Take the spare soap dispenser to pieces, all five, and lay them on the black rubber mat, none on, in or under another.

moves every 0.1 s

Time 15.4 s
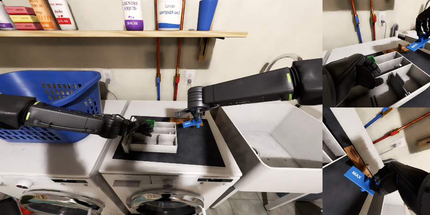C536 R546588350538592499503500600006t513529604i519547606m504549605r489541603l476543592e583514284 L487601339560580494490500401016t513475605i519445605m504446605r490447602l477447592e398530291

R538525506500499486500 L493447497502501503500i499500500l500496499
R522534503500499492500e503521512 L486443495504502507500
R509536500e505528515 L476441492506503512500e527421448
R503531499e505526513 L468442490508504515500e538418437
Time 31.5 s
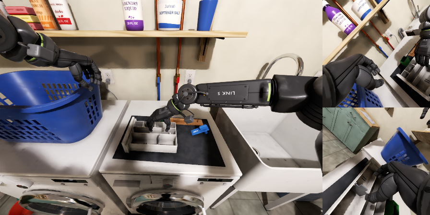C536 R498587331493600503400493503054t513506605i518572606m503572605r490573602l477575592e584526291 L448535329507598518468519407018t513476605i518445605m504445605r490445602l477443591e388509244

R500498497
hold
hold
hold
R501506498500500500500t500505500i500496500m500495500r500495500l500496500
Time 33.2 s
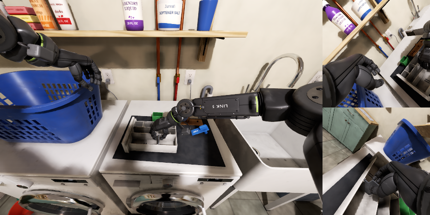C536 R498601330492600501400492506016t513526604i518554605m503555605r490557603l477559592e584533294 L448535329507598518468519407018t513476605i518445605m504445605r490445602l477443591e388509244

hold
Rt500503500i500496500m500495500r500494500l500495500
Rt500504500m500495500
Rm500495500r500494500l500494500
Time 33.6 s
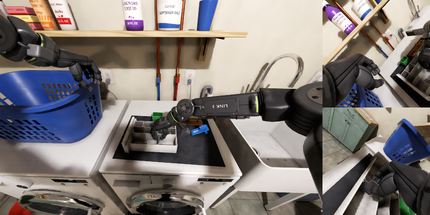C536 R498601330492600501400492506013t513526604i518552605m503552605r490552603l476555592e584533294 L448535329507598518468519407018t513476605i518445605m504445605r490445602l477443591e388509244

Rt500503500i500496500m500495500r500494499l500494500
Rt500503500i500496500m500495500r500494500l500494500
Rt500503500i500496500m500495500r500494500l501494500
Rt499503500i500495500m500495500r500495500l501494500
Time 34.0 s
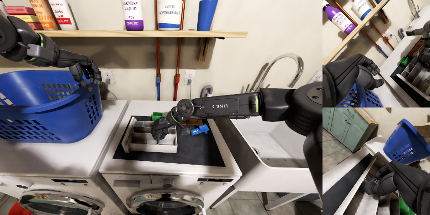C536 R498601330492600501400492506005t513529604i518548605m503547605r490546603l477548592e584533294 L448535329507598518468519407018t513476605i518445605m504445605r490445602l477443591e388509244

Rt499503500i500495500m500495500r500496500l500495500
Rt500504500i500495500m500495499
Rt500504500i500496500m500499499
R501497499t500501500i500498499m500498499r500497500l500498500
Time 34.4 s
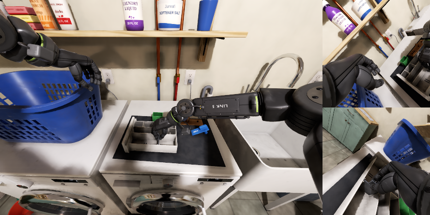C536 R498601330492600501400492506000t512532605i518545606m503545606r490543603l476544592e584533294 L448535329507598518468519407018t513476605i518445605m504445605r490445602l477443591e389509244

R501492499t501511496i499493497m500495498r500495500l501496500
R501485499t503521490i498487494m501492496
R501478499t504528485i498485492m501491495
R501472499
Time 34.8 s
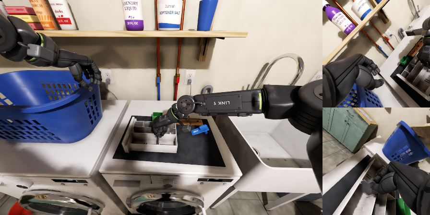C536 R498596330492600501400492506000t512534604i517543606m503544605r490538603l477540592e584531293 L448535329507598518468519407018t513476605i518445605m504445605r490445602l477443591e389509243

R501468498t504528485i500484492m501490495
R501468499t503527487m501489495
R501472499
R501479499
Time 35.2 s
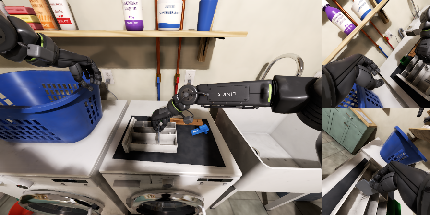C536 R498586330492600501400492506000t513534604i518544606m507544606r490538603l477540592e585527291 L448535329507598518468519407018t513476605i518445605m504445605r490445602l477443591e389509244

hold
R501494499t503526486i498482492m497488494
hold
hold
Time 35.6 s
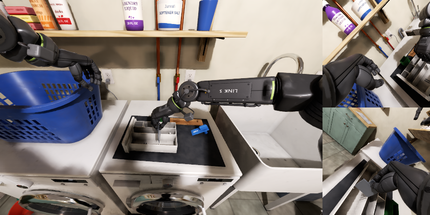C536 R498584330492600501400492506000t513534604i518544606m506544606r490538603l477540592e585526291 L448535329507598518468519407018t513476605i518445605m504445605r490445602l477443591e388509244

hold
R509499498500500502500
R519499496500500505500
R537499495500500510500
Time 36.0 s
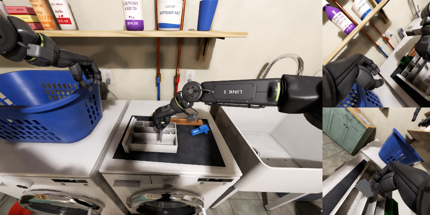C536 R501584329489599501401489506000t514535604i518544606m506544606r490538603l477540592e588526290 L448535329507598518468519407018t513476605i518445605m504445605r490445602l477443591e389509244

R552499493501500513500
R564499492501501517500
R570499491501501518500
R573499490501500519500
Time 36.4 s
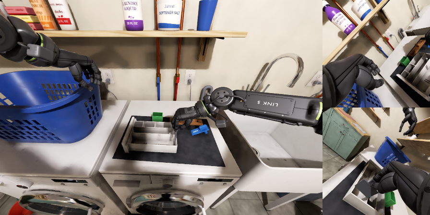C536 R520583328471596502405471506000t514535604i517544606m506544606r490538603l477540592e607537280 L448535329507598518468519407018t513476605i518445605m504445605r490445602l477443591e388509244

R574500490501500519500
R571504491501500519500
R565511492501500518500i498481491m498487493
R548524494501500513500
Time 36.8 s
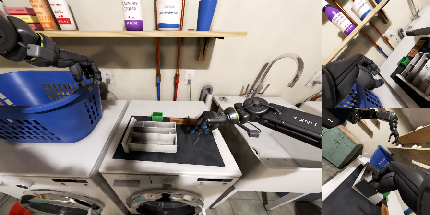C536 R542585325452587504413451506000t514535604i518544606m506544606r490538603l477540592e621551264 L448535330507598518468520407018t513476605i518445605m504445605r490445602l477443591e388509244

R530536496
R514542497
R506540498
R504532498
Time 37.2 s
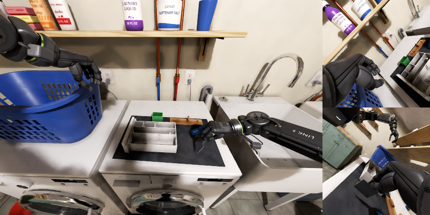C536 R547598324448585504415448506000t514534604i519544606m506544606r490538603l477540592e623558260 L448535330507598518468519407018t513476605i518445605m504445605r490445602l477443591e388509244

R506524499
R510516498500500500500
R514512498
R515510498
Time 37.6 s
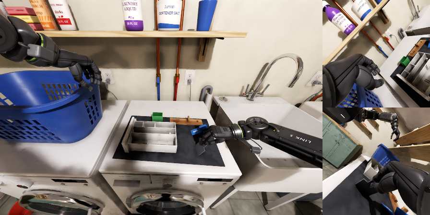C536 R551603324448585504415447506000t514534604i519543606m506544606r490538603l477540592e623561260 L448535330507598518468520407018t513476605i518445605m504445605r490445602l477443591e388509244

R514510499i497483492
R509507499
R505504500 L500500500
hold
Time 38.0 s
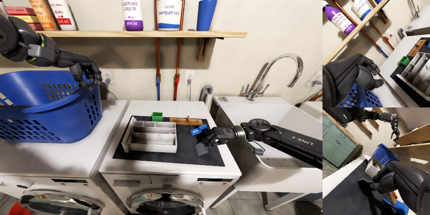C536 R554605324447585504415447506000t514533604i519542606m506543606r490538603l477540592e624562258 L448535330507598518468519407018t513476605i518445605m504445605r490445602l477443591e388509244

hold
Ri497485493
hold
Rt501515494i498492497m499493496
Rt499500500i499500500m500499500
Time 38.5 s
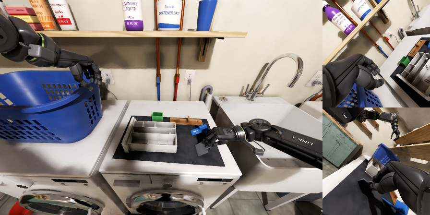C536 R554605324448585504415447506000t514532605i519542606m506543606r490538603l477540592e624562258 L448535330507598518468519407018t513476605i518445605m504445605r490445602l477443591e388509244

Rt500499500i500501500m500501500r500501500l500501500
Rt500499499i500502500m500502500r500502500l500502500
Rt500500499i500503500m501503500r500503500l500503500
Rt500499499i500504500m501503500r500504500l500504500
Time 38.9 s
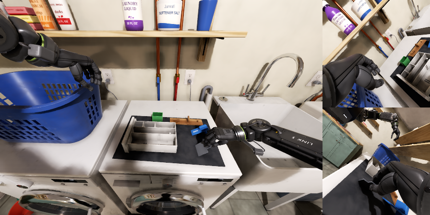C536 R554606324448585504415448506003t513529604i519545606m506546606r490540602l477542592e624562258 L448535330507598518468519407018t513476605i518445605m504445605r490445602l477443591e388509244

Rt500493500i500511500m500510500r500513500l499513501
Rt500488500i500515500m499511499r500517501l500516500
Rt499491500i499512499m499512499r500513500l500515500
Ri499506500m498507500r500510500l501508499
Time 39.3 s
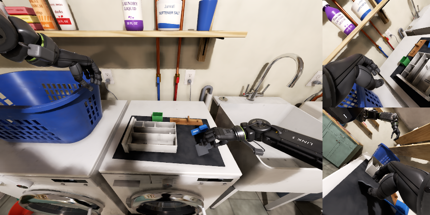C536 R554605324448585504415448506026t513519604i518558605m506557605r490556603l477558592e624562258 L448535330507598518468519407018t513476605i518445605m504445605r490445602l477443591e388509244

Rm498503500r500505499l500505499
Rm498501500
R500502499
R501507499
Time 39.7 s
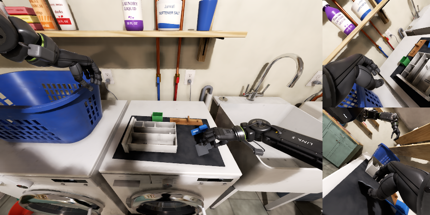C536 R554606324448585504415448506028t512519604i518559606m504559605r490560602l477561591e624562258 L448535330507598518468519407018t513476605i518445605m504445605r490445602l477443591e388509244

R501512499
R502516499
R504515499
R507512498
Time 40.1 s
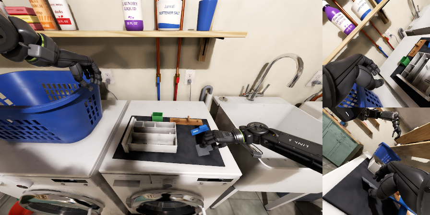C536 R555611324448585503415448506028t512519604i518559606m503559605r490560602l477562591e624563259 L448535330507598518468519407018t513476605i518445605m504445605r490445602l477443591e388509244

R510507498
R513503498
R514500498
R514498498
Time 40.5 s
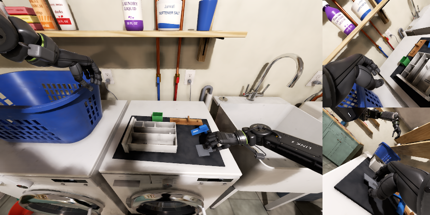C536 R559612324448585504415448506028t512519604i518559606m503559605r490560602l477562591e624564258 L448535330507598518468519407018t513476605i518445605m504445605r490445602l477443591e388509244

R511489498
R506477499
R493465501500500498500
R476459504500500494500e498478509
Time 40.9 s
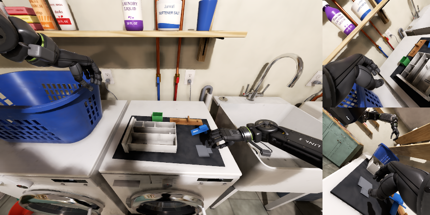C536 R560605324449586504414449506028t512519604i518559606m503559605r490560602l477562591e625562256 L448535330507598518468519407018t513476605i518445605m504445605r490445602l477443591e388509244

R459458507499499491500
R446459509499499488500
R438463510499499487500
R433468511500499487500
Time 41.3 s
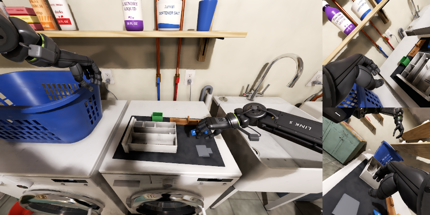C536 R543592327461592502408461505028t512519604i518559606m503559605r490560602l477562591e621553264 L448535330507598518468519407018t513476605i518445605m504445605r490445602l477443591e388509244

R430475512500499488500
R428484512500500489500
R426492512500500490500
R425497512500500491500
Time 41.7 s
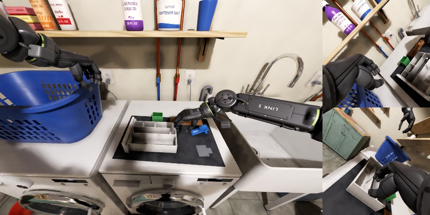C536 R520588331473596501404473505028t512519604i518559606m503559605r490560602l477562591e609543279 L448535330507598518468519407018t513476605i518445605m504445605r490445602l477443591e388509244

R425499512500500491500
R425499513500501491500
R425499513501501491500
R425500512501500491500
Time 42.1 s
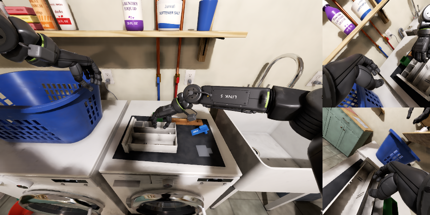C536 R496587336484599500401484505028t512519604i518559606m503559605r490560602l477562591e588535293 L448535329507598518468519407018t513476605i518445605m504445605r490445602l477443591e389509244

R426500512501500491500
R426500512500500491500
R427500512500500491500
R430500511501500491500e418514510
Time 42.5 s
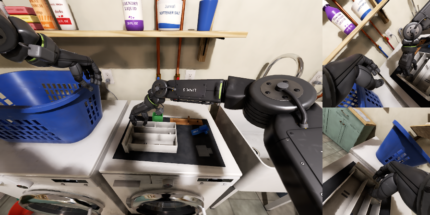C536 R473588340495600499400495505028t512519604i518559606m503559605r490560602l477562591e562532300 L448535329507598518468519407018t513476605i518445605m504445605r490445602l477443591e389509243

R443504509501500493500e434524506
R463511505501501496500e458528505
R482513502e479523504
R494510500
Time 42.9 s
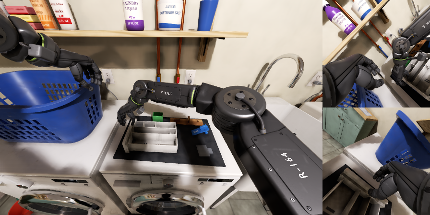C536 R461591342501600500400501505028t512519604i518559606m503559605r490560602l477562591e546539301 L448535329507598518468519407018t513476605i518445605m504445605r490445602l477443591e389509243

hold
hold
hold
hold
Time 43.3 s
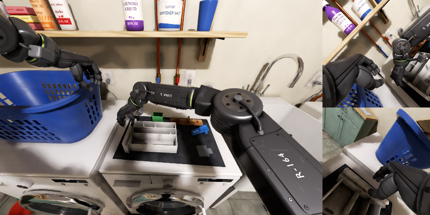C536 R460592342500600500400500505028t512519604i518559606m503559605r490560602l477562591e545541302 L448535329507598518468519407018t513476605i518445605m504445605r490445602l477443591e389509244

R501505499
R501511499e499511502
R501515499e500514502
R501516499e500518503
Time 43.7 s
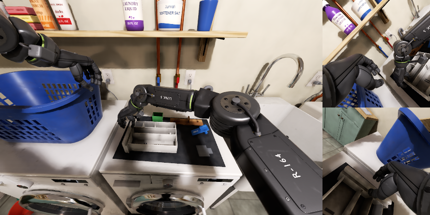C536 R460595342500600500400500505028t512519604i518559606m503559605r490560602l477562591e545543302 L448535329507598518468519407018t513476605i518445605m504445605r490445602l477443591e389509244

R501515499e500515502
R501513499e500516502
R501509499e499510501
hold
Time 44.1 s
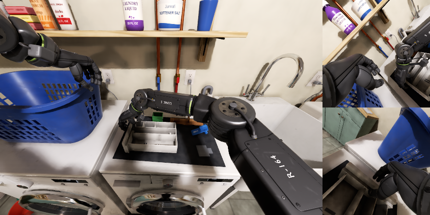C536 R460599342500600500400500505028t512519604i518559606m503559605r490560602l477562591e545548303 L448535329507598518468519407018t513476605i518445605m504445605r490445602l477443591e389509243

hold
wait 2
Rt500505501i500494500m500495500r500495500l500495500
hold
Rt500505500i500494500m500495500r500495500l500495500
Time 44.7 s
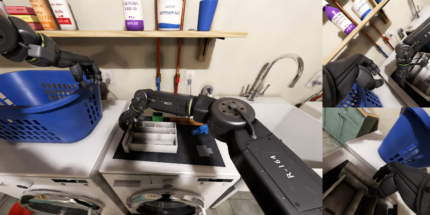C536 R460599342500600500400500505021t512522605i518555606m503556605r490556602l477558591e545548303 L448535329507598518468519407018t513476605i518445605m504445605r490445602l477443591e389509244

Rt500506500i500493500m500495500r500495500l500495500
Rt500506500i500494500m500495500r500495500l500496500
Rt500505500m500495500r500495500l500495500
Rt500502499i500497499m500499500r500495500l500495500
